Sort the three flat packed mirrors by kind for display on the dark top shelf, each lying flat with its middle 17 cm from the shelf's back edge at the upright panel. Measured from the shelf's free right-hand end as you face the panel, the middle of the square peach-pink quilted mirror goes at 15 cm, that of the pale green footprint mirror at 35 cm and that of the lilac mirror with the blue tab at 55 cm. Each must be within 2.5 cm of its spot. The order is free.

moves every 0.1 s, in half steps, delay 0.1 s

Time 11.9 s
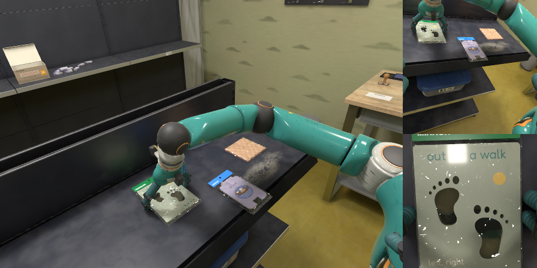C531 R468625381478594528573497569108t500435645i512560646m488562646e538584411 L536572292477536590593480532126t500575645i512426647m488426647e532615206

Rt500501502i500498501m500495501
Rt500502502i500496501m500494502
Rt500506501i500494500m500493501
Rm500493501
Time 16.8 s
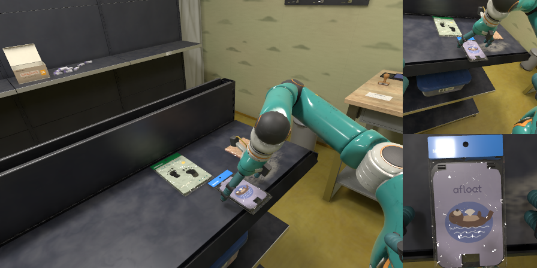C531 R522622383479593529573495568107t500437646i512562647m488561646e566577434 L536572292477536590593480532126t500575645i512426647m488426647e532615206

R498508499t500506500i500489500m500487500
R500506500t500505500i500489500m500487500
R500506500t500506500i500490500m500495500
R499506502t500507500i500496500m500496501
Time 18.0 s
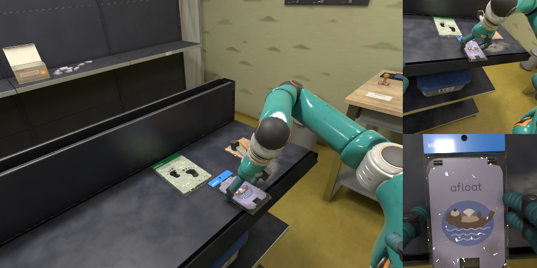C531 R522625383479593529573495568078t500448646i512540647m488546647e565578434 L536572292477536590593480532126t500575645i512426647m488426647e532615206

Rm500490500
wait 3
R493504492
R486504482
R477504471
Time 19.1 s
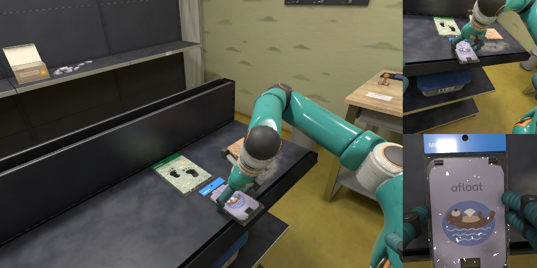C531 R512625371479593530573495568078t500449646i512540647m488547647e552575423 L536572292477536590593480532126t500575645i512426647m488426647e532615206

R437502431e446478432
R433502433e447488434
R430502440e452498434
R428502452e462502444
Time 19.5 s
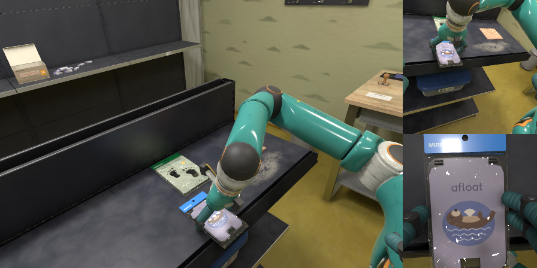C531 R498625358479593530574495568078t500449646i512540647m488547647e540573409 L536572292477536590593480532126t500575645i512426647m488426647e532615206

R428502467499498502500
R429502485
R428502504
R426502523
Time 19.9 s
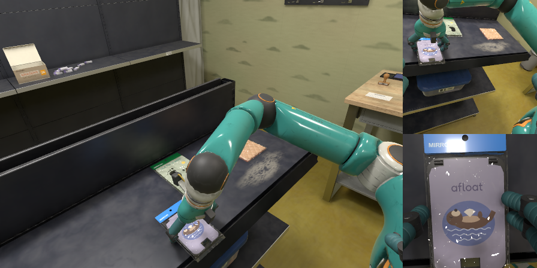C531 R483625354479593529573495568078t500449646i512540647m488547647e534574400 L536572292477536590593480532126t500575645i512426647m488426647e532615206

R423504537
R424504546500500500500
R430504550
R443504547
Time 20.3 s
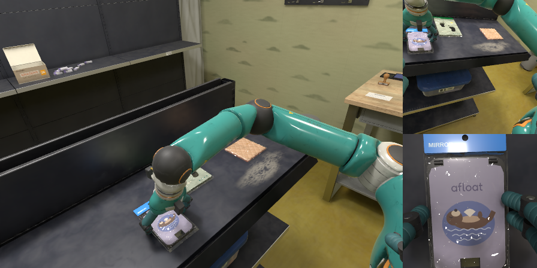C531 R467625362479593529573495568078t500448646i512540647m488547647e532576397 L536572292477536590593480532126t500575645i512426647m488426647e532615206

R455504541
R467504531
R477504521
R489504512
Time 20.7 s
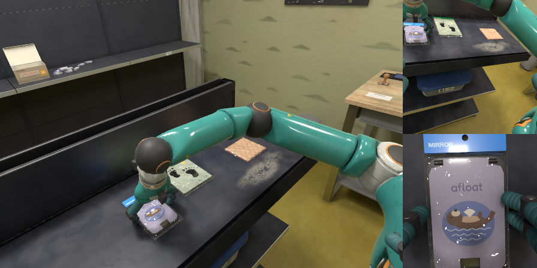C531 R460625368479593529573495568078t500448646i512540647m488547647e531577396 L536572292477536590593480532126t500575645i512426647m488426647e532615206

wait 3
Rt500503500m500495500
Rt500501500i500501500m500500501
R498502503t500499500i500502500m500502500
Rt500497500i500503500m500503500
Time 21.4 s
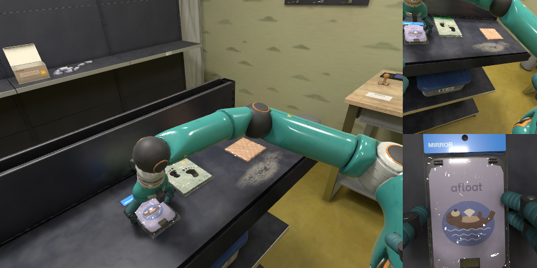C531 R459625369479593530573495568079t500447646i512541647m488548647e531578395 L536572292477536590593480532126t500575645i512426647m488426647e532615206

R500502503t500496500i500505500m500504500
R502500501t500492500i500512500m500508500
R500492500t500484499i500521500m500518500
R502482504t500479499i500522500m500528498
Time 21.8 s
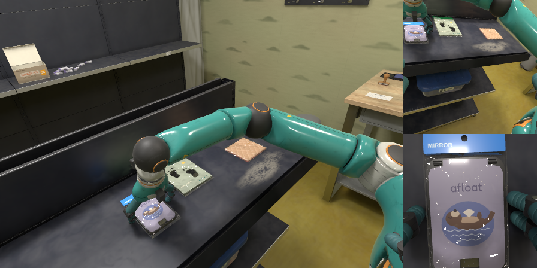C531 R459625369479593529573495568099t500439646i512553648m488557647e531577396 L536572292477536590593480532126t500575645i512426647m488426647e532615206

R510472520t500486500i500518500m500515500
R522470541497502500500i500513499m500508499
R533476567
R543486587498502499500
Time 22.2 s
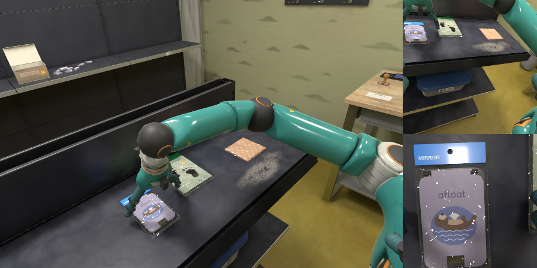C531 R464619379479593528574496568126t500425646i512574647m488574646e536575403 L536572292477536591593480532126t500575645i512426647m488426647e532615206

R548496600498502499500
R550502601497504500500
R547508592e560500570
R539512576498502499500e554496552
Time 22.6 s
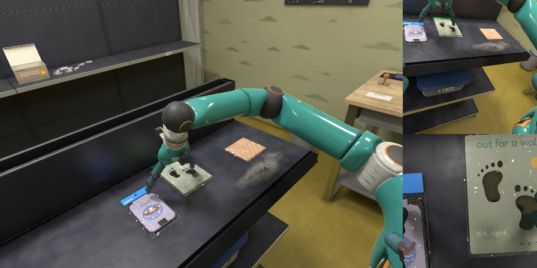C531 R474619398479594528575497566126t500425646i512574647m488574646e549575420 L536572292477536590593480532126t500575645i512426647m488426647e532615206

R526516552e535500533
R513520532
R507510515
R502506504
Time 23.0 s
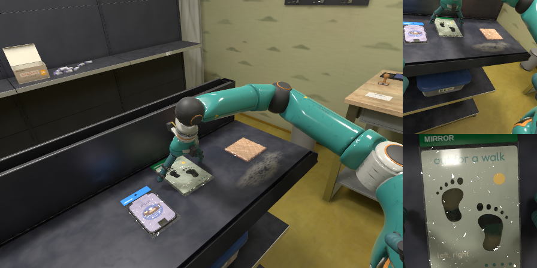C531 R478622406480594527575497566126t500425646i512574647m488574646e554575426 L536572292477536590593480532126t500575645i512426647m488426647e532615206

R500500500
hold
Rt500504500i500496500m500495500
R500508500t500512500i500488500m500487500
R502514501501498498500i500488500m500487500
R502516501t500510500i500489500m500489500
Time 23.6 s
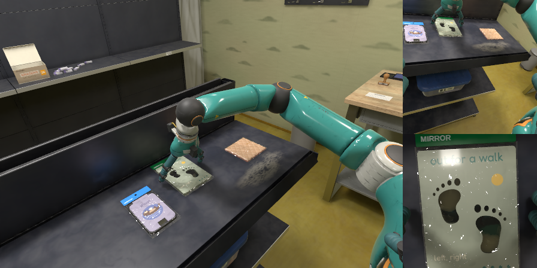C531 R478623406480594527575497566115t500433646i512566647m488565647e554576426 L536572292477536590593480532126t500575645i512426647m488426647e532615206

R500514500t500507500i500496500m500495500
R500510500t500499500i500501500m500499500
Rt500498501i500499500m500495501
Rt500501502i500497501m500493502
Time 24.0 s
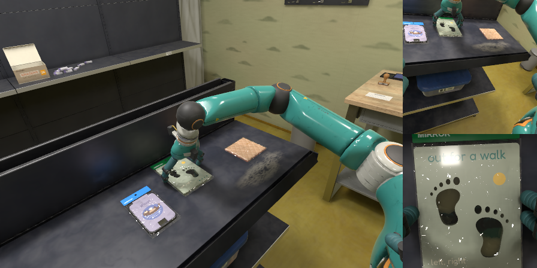C531 R478625406480594527575497567108t500436645i512560647m488562646e554576426 L536572292477536590593480532126t500575645i512426647m488426647e532615206

Rm500494502
Rt500507501i500495500m500492501
hold
R500504500
R503504500t500506501i500499500
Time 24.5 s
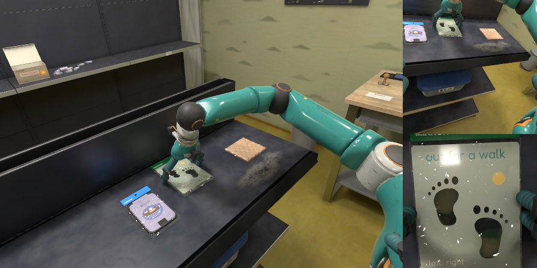C531 R478625406480594527575497567106t500435646i512555647m488561646e555576426 L536572292477536590593480532126t500575645i512426647m488426647e532615206

R511504498
R524502495
R539502494500498500500
R552502494
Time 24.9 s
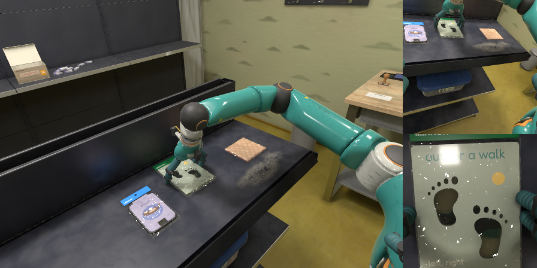C531 R482625405480594527574497567106t500435646i512555647m488561646e558576428 L536572292477536590593480532126t500575645i512426647m488426647e532615206

R558502493
R556502492500498500500
R545502493
R531502495
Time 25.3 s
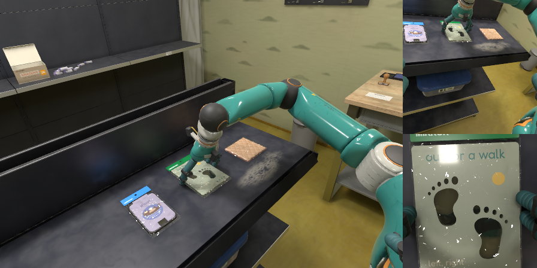C531 R494625403479594528573497568106t500435646i512555647m488561646e565575433 L536572292477536591593480532126t500575645i512426647m488426647e532615206

R514502498
hold
R500502500
hold
Rt500504501i500501500m500494501
R500500500t500501500i500501500m500498500
Rt500499500m500501500
Rt500498500i500502500m500502500
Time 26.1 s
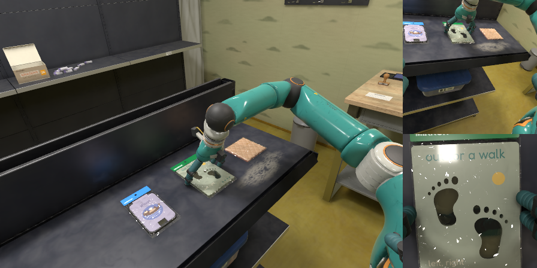C531 R496625403479594527573497568109t500433646i512556647m488562646e566575434 L536572292477536590593480532126t500575645i512426647m488426647e532615206

Rt500497500i500504500m500503500
Rt500496500i500505500m500504500
R500498500t500492499i500517499m500511500
R500490500t500494500m500509501
R500478500t500496500m500506500
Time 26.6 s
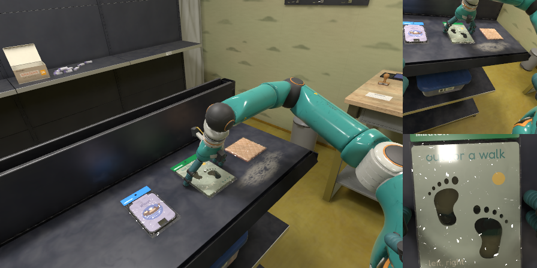C531 R496625403479594527573497568126t500426645i512571647m488573646e566575434 L536572292477536590593480532126t500575645i512426647m488426647e532615206

R502462497i500503500
R505444494
R510422490
R514406488500500503500e500468487
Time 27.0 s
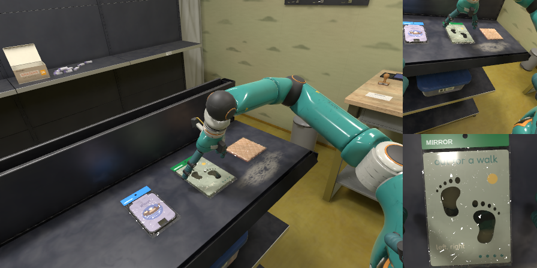C531 R497613402479594527573497568126t500424645i512574647m488574646e566572432 L536572292477536590593480532126t500575645i512426647m488426647e532615206

R516396485501500506500e501464486
R516394485m500500501e496466482
R515394483502500504500e494462478
R513396485e502448474
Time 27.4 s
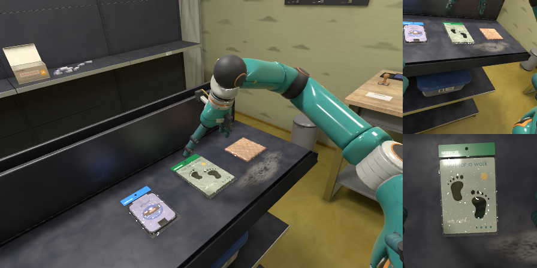C531 R500587398475593528573499568126t500424645i512574647m488574647e565564429 L536572292477536590593480532126t500575645i512426647m488426647e532615206

R513404485500500503500e509440472
R514418488500500503500e509450474
R509438492e504464478
R504460495e502476484
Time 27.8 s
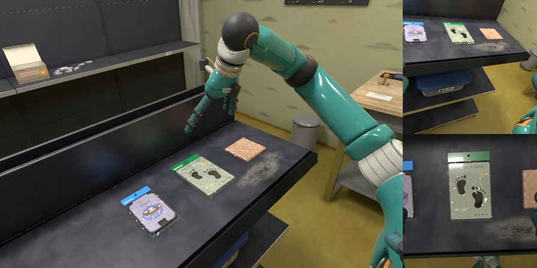C531 R502572396474592528573500568126t500424645i512574647m488574647e567554423 L536572292477536591593480532126t500575645i512426647m488426647e532615206

R502480497e502486491
Re502494497
hold
hold
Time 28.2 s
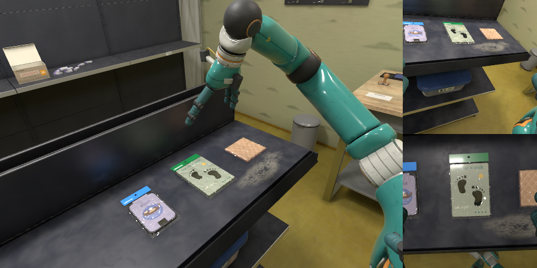C531 R502570396474592528573500568126t500424645i512574647m488574647e567552422 L536572292477536590593480532126t500575645i512426647m488426647e532615206

hold
hold
hold
hold
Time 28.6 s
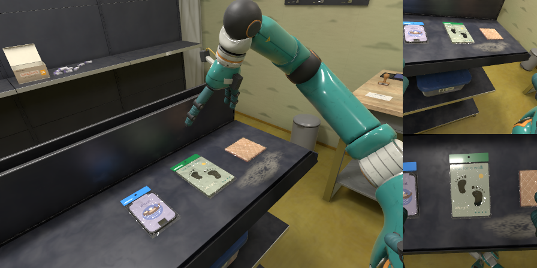C531 R502570396474592528573500568126t500424645i512574647m488574647e567552422 L536572292477536590593480532126t500575645i512426647m488426647e532615206

hold
hold
hold
hold
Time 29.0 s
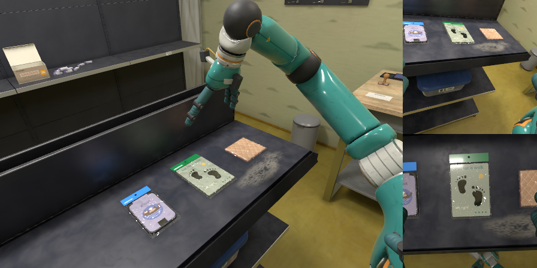C531 R502570396474592528574500568126t500424645i512574647m488574647e567552422 L536572292477536590593480532126t500575645i512426647m488426647e532615206

done
